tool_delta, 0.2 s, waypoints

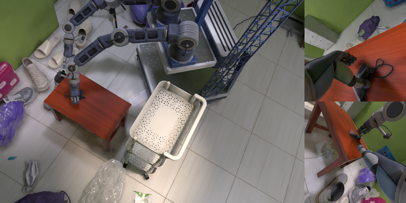R -304 1468 925, -1 99 -13, -4 -13 -99, 24, tips 47 87 62, 22 120 82, 4 127 88, -14 121 82. L -250 1463 662, 0 100 0, -13 0 99, 69, tips 13 1 104, 17 -80 105, 3 -80 105, -11 -80 102. Camera 1842, 14 90 41, 99 -16 0

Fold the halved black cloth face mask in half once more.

R500500500500500500501t500500500i500500500m500502497r500500500 L500500483500500499499t500500500i500499499m500500500r500500500
